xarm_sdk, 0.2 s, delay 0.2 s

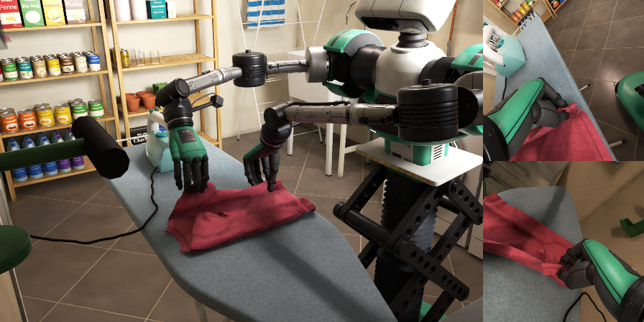R 608 -86 954, 0 0 -100, 12 99 0, 0, tips 17 42 122, 21 58 125, 4 56 125, -13 52 122, -28 54 110. L 404 -99 898, -2 17 -99, -5 98 17, 0, tips 11 -38 125, 20 -49 125, 4 -52 127, -12 -47 122, -28 -49 110. Base. Camera 963 750 1388, -45 -80 -38, -87 50 -2
right.set_servo_cartesian([607.7, -86.5, 953.7, 180.0, 0.2, 173.3])
right.set_gripper_position(0)
right.move_thumb(16.6, 42.4, 122.2)
right.move_index(21.1, 57.8, 125.1)
right.move_middle(4.4, 55.9, 124.6)
right.move_ring(-12.7, 52.4, 121.9)
right.move_little(-27.6, 53.8, 109.6)
left.set_servo_cartesian([404.0, -99.5, 897.7, 170.3, -0.7, -177.3])
left.set_gripper_position(0)
left.move_thumb(11.1, -37.6, 124.6)
left.move_index(19.6, -49.1, 125.0)
left.move_middle(4.1, -51.5, 126.8)
left.move_ring(-12.2, -47.4, 121.6)
left.move_little(-28.1, -48.8, 109.5)
base.move(0.0, 0.0, 0.0)

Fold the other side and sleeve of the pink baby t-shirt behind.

right.set_servo_cartesian([607.8, -82.2, 952.8, 180.4, 0.3, 173.7])
right.move_thumb(17.4, 54.6, 116.9)
right.move_index(20.0, 47.7, 121.0)
right.move_middle(4.6, 52.0, 122.6)
right.move_ring(-12.7, 52.8, 122.0)
right.move_little(-27.5, 53.7, 109.6)
left.set_servo_cartesian([403.3, -95.7, 908.9, 176.7, -0.3, -176.8])
left.move_thumb(17.1, -61.1, 115.6)
left.move_index(19.8, -37.3, 120.1)
left.move_middle(4.1, -43.5, 122.2)
left.move_ring(-12.2, -48.0, 121.5)
left.move_little(-28.0, -48.7, 109.5)
base.move(0.1, 0.0, 0.0)
